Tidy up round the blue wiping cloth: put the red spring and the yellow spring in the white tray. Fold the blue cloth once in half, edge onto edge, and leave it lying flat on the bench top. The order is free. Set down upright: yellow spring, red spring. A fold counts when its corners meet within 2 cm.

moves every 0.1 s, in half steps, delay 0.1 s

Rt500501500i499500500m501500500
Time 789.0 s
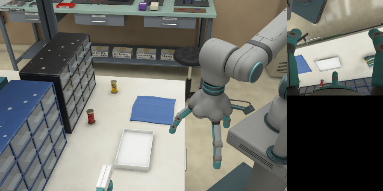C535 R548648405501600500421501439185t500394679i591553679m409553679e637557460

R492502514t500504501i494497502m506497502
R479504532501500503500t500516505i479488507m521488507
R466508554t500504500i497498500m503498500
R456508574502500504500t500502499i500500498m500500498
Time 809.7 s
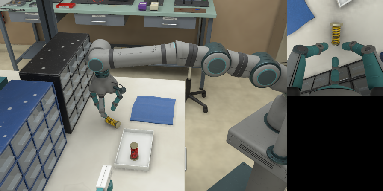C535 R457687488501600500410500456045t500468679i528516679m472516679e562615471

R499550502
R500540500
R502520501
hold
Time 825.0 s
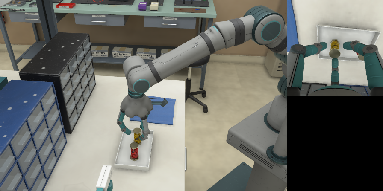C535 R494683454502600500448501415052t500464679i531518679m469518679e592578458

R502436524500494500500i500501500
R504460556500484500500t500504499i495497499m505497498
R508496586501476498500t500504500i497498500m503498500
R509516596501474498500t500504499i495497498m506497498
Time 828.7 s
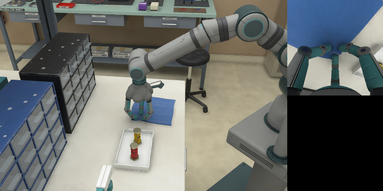C535 R495698495501600501483501401024t500478678i519511678m482511678e588582473

Rt500504501i497498501m503498501
Rt500505500i496498500m504497500
Rt500506500i496498500m504497500
Rt500506500i495498500m504497500
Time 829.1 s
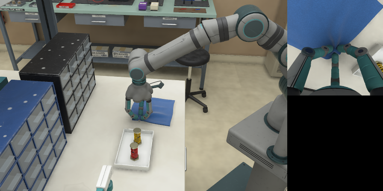C535 R495697495501600501483501401016t500482679i516509679m485509679e588582473

R504508500t500506500i499500500m505498500
Rt500501499m506497500
Rt500505498i494497497m506497497
R503508499t500511494i486492493m513493492
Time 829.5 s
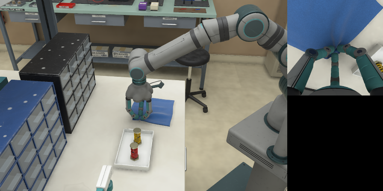C535 R495697495501600501483501401010t500487680i515509680m487507680e588582473

Rt500517491i480488488m519490487
Rt500517490i480488487m520488485
hold
Rm520489486
hold
R503490502
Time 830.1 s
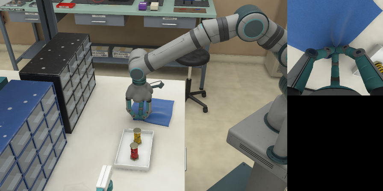C535 R495697495501600501483501401005t500489679i511507678m489506679e588582473

R503470506
R501456522
R501452538
R502462552
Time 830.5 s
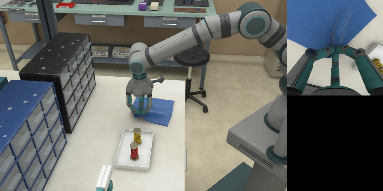C535 R496691498502600501483501401005t500489679i511507678m489507679e590580474

R501476561
R500496563
R497508563
R495522555
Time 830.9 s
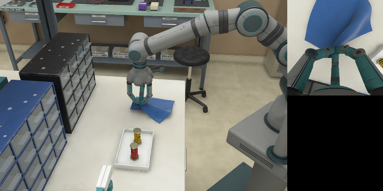C535 R496687510502600500483501401005t500489679i511507678m489507679e590580479

R495532544
R495536532
R496532523
R497520512
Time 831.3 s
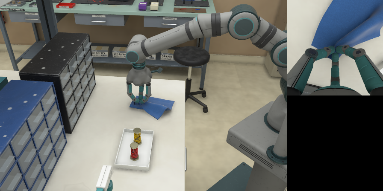C535 R495694521502600500483501401005t500489679i511507678m489507679e585585483

hold
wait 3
Rt500513492i485490489m516490488
Rt500500497i497497496m504498495
Rt500487500i510504500m491505499
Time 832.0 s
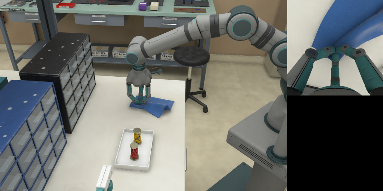C535 R495695522502600501483501401005t500489679i511507678m489507679e585586484

Rt500484500i513507501m487507500
Rt500483501i515508502m486509501
Rt500492501i512507502m489507502
Rt500498500i509505501m492505501
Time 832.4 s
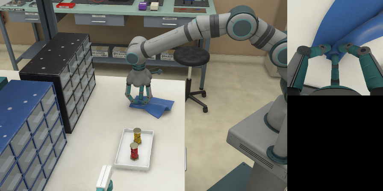C535 R495696522502600501483501401030t500474678i521512678m479512678e585586484

Ri507503501m495503501
Rt500502500i504502501
Rt500501500m498501501
Ri501500501m498500501
